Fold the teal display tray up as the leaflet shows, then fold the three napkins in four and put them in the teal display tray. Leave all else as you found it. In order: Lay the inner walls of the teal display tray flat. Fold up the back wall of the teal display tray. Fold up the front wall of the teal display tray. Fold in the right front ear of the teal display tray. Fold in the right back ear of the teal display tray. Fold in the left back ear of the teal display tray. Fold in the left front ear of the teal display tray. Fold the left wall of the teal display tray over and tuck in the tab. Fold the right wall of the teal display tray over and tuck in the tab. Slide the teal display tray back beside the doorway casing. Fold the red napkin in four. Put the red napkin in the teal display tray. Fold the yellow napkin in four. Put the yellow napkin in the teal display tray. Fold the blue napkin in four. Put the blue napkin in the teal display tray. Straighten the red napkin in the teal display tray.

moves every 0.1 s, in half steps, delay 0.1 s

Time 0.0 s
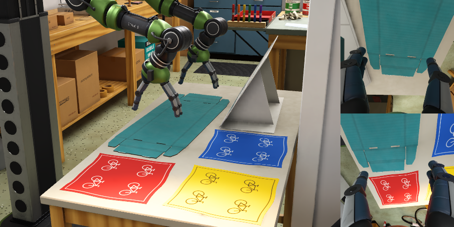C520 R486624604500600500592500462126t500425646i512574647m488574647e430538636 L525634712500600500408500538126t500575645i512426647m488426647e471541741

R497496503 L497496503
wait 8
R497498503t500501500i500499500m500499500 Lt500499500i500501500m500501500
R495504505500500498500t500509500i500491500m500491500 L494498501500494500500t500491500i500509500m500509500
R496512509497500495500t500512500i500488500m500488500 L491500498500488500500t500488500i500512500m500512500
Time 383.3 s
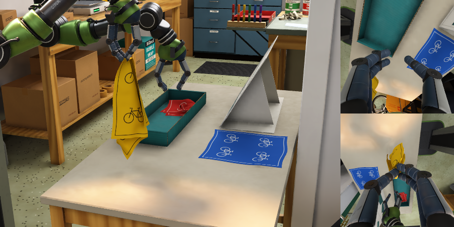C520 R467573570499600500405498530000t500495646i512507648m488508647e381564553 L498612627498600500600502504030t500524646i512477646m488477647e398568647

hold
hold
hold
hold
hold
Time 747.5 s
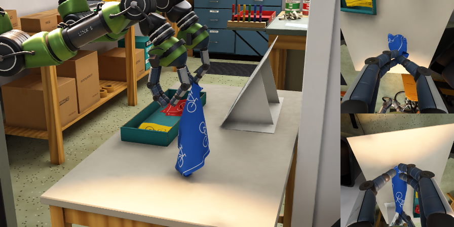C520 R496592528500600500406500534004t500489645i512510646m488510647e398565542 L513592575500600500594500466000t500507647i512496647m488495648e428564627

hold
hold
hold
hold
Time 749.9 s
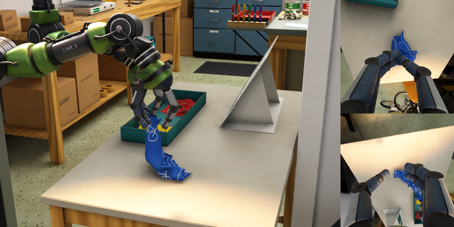C520 R487606525500600500407500537032t500475645i512524646m488524647e387569543 L481620583517598494593482468000t500507647i512496647m488495648e392575651

R482522493500502500500 L445546521496500489500
R483522495500504500500 L447546520496500489500
R483522495 L447548520496500489500
R485520497 L447548520496500489500
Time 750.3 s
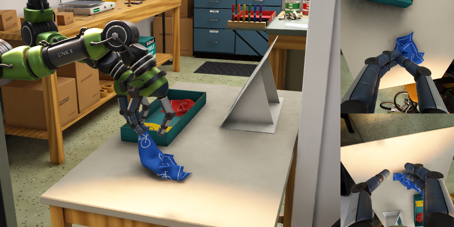C520 R485610524500600500408500539032t500475645i512524646m488524647e384570543 L472628586524597492591475468000t500507647i512496647m488495648e384574660

R485520497 L445548521496500489500
R483520497500502500500 L445548521496500489500
R483522497 L445546521494500489500
R483522497 L445544521494500489500
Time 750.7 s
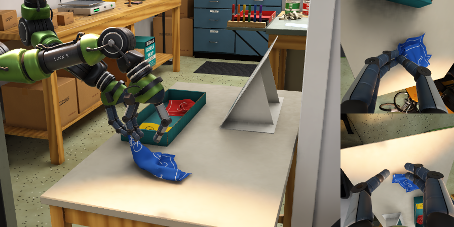C520 R482614523500600500408500540032t500475645i512524646m488524647e382571543 L463636589531595490589468468000t500507647i512496647m488495648e380572669

R483522495500502500500 L445546523496500489500
R483522495 L447544522496500489500
R487518494 L457536518496500491500
R491512496 L468526514
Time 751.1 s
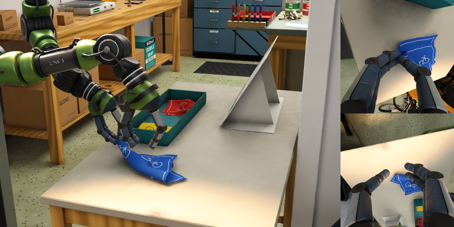C520 R480618522500600500409500541032t500475645i512524646m488524647e379572543 L454644593537592487587461469000t500507647i512496647m488495648e379570676

L481514508
hold
R498500500
hold
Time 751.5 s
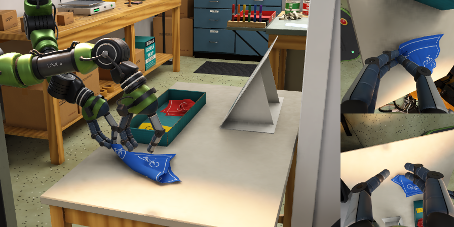C520 R479619522500600500409500541032t500475645i512524646m488524647e378572543 L450648594539591486586458470000t500507647i512496647m488495648e380569679

hold
R497502507502502500500 L498496500500500498500t500492496i500506497m500506497
R498506511 Lt500502498i500495499m500496499
R498512521506500501500 L498496500t500514499i500484499m500485499
R499516527508500500500 L496496503t500518499i500481499m500482499
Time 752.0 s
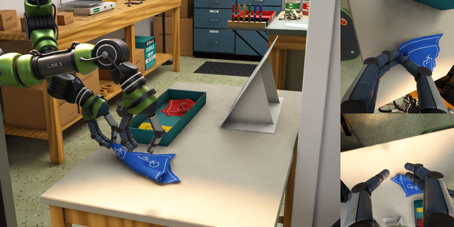C520 R479621523499600501409499542032t500475645i512524646m488524647e378572543 L450647594540591486585458470001t500510645i512491647m488491647e380569680

R502520532509500502500 L489494506i500484500m500484500
R502522532509500502500 L479490510500500502500t500508500m500491500
R502522532509500502500 L474478513504500509500i500497500
R502522532510500500500 L480464512508500519500m500499500
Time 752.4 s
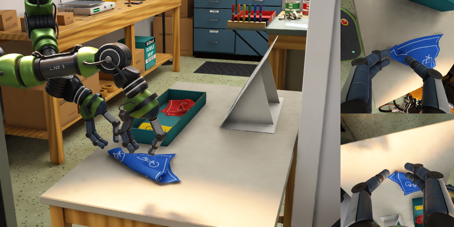C520 R479624528498600506409496541032t500475645i512524646m488524647e378572544 L448646595539591486586458470031t500525645i512476646m488476647e380569681

R502522532510500500500 L498454509511498526500
R502522530511500502500 L521454502510498531500
R502520530511500502500 L548464493509496527500
R502520532511500502500 L567476487506494523500
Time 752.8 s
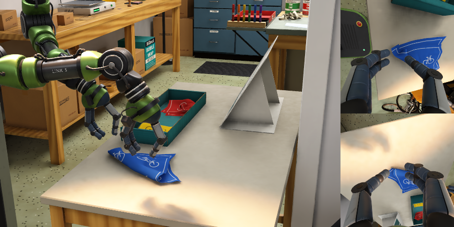C520 R480628534497599513409492541032t500475645i512524646m488524647e379572544 L449639597523597492592476469032t500525645i512476646m488476647e376569678

R502520532511500502500 L579486485506494519500
R502522534509500502500 L581490487505492517500
R500522535508500500500 L583492486507492517500
R500522535508500500500 L583494488507492517500
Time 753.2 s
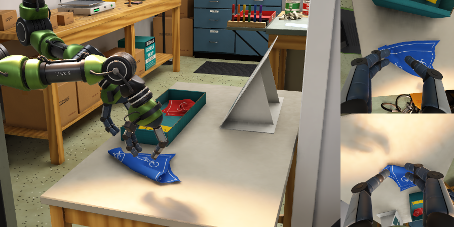C520 R480632540495598518409488540032t500475645i512524646m488524647e381571545 L463637594512599496595487473032t500525645i512476646m488476647e381573664

R498522533510498500500 L581504487505492513500
R500522531511500502500 L577516486504494511500
R500520531511500502500 L575528486503494507500
R500520533511500502500 L573532486501494508500
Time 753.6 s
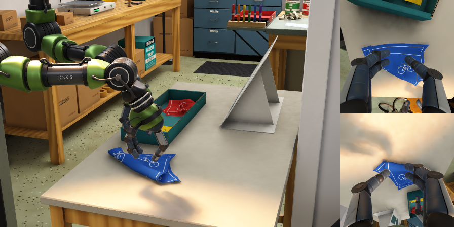C520 R480636545495597523409486539032t500475645i512524646m488524647e381571545 L475638592505600499597495476032t500525645i512476646m488476647e388575655

R502520532509500502500 L573536486501494506500
R502520534509500502500 L568538485501496506500
R502520532509500502500 L557548487501496506500
R502520530511500502500 L543556490
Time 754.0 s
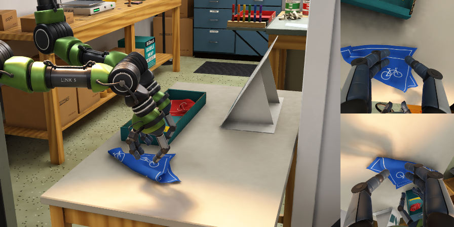C520 R481640552493595529410481538032t500475645i512524646m488524647e383571546 L489646590499600500598501479032t500525645i512476646m488476647e403574644

R501516526508500500500 L524554496500498502500
R500512520506500501500 L508542499
L498524500
R497500507502500500500
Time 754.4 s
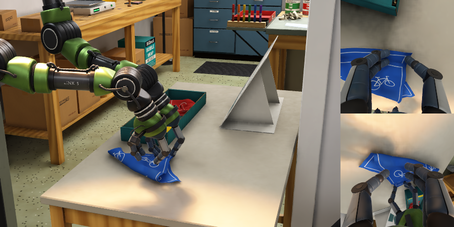C520 R481642555492594533410479538032t500475645i512524646m488524647e384570546 L492654589498600500598502480032t500525645i512476646m488476647e407573641

R498498502
hold
hold
hold
hold
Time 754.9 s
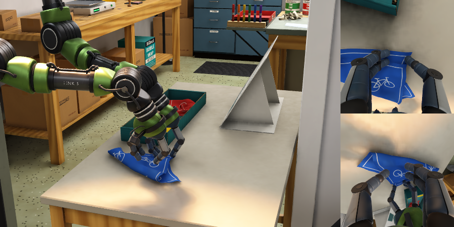C520 R481642556492594533410479538032t500475645i512524646m488524647e384570546 L492654589499600500598501480031t500525645i512476646m488476647e408573640

R501502504500500502500
R501506508503500506500
R505514515504500511500
R504520522507500515500 Lt500501501
R506524523507500517500
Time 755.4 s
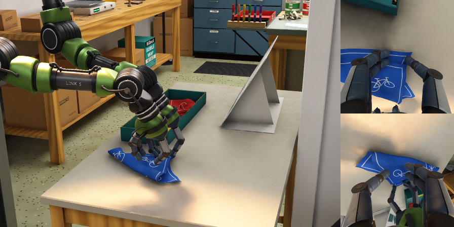C520 R481644557489593534410476537032t500475645i512524646m488524647e387569546 L492654589499600500598501480031t500525645i512476646m488476647e408573640

R504526522507500515500
R503526514504500511500
R499528506
R498526500
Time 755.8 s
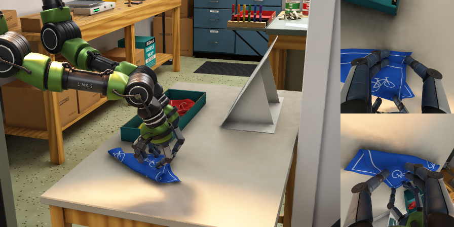C520 R482648561481591538413466536032t500475645i512524646m488524647e395566546 L492654589499600500598501480031t500524646i512476646m488476647e407573640

R498518500 Lt500502500
R496510499
R491504496
R486500490 Lt500502501
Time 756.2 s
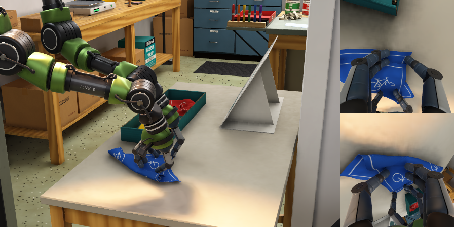C520 R482652561480590538413465536032t500475645i512524646m488524647e397565546 L492654589499600500598501480031t500525645i512476646m488476647e407573640

R479498488
R475498486
R475498484
R473500485
